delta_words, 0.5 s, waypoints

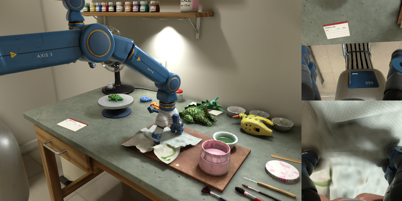R 59 458 781, 1 100 1, 67 -2 75, 99, tips 0 -61 116, 15 60 117, -15 61 117. L -280 193 914, 0 100 0, 78 0 -63, 115, tips 0 72 116, 15 -71 117, -15 -71 117. Camera 491, 0 37 93, 100 1 0

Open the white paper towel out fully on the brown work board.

R right 5 down 5 away 5 tipaway 0 open 16t500488499i500510500m500507500 L right 1 down 1 away 1 tipaway 0
